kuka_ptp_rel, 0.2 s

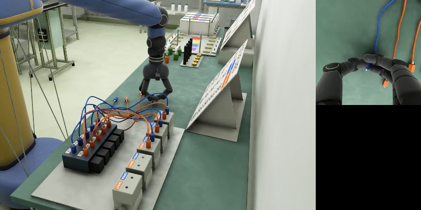R joints 83 24 -107 72 -70 0 -58, 888 -151 19, 0 0 -100, -95 -30 0, 0, tips 0 -12 159, 15 -2 158, -15 14 163. Torso joints 848. Camera 1176 -1233 622, -22 84 -49, 97 26 2

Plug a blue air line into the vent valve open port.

PTP_REL {A1 -0.32, A2 -0.48, A3 -0.09, A4 -0.79, A5 0.27, A6 0.03, A7 -0.25}
